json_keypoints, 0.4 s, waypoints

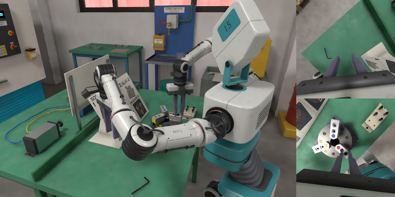R 323 41 139, 0 0 -100, -61 -79 0, 24. L 380 441 198, 0 0 -100, 99 -16 0, 50. Base. Camera -234 885 697, 61 -67 -42, -74 -67 -2
{"right": {"points": [323.1, 40.7, 259.3, 336.4, 57.9, 139.2, 309.5, 23.4, 139.3]}, "left": {"points": [379.7, 440.7, 318.3, 414.0, 435.0, 198.3, 345.3, 446.1, 198.3]}, "base": [0.0, 0.0, 0.000]}

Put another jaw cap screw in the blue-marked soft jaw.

{"right": {"points": [345.0, -17.5, 280.1, 350.9, 3.6, 160.2, 339.5, -38.5, 160.1]}, "left": {"points": [379.7, 439.8, 318.4, 414.3, 434.3, 198.5, 345.5, 445.5, 198.3]}, "base": [-0.1, 0.0, 0.000]}
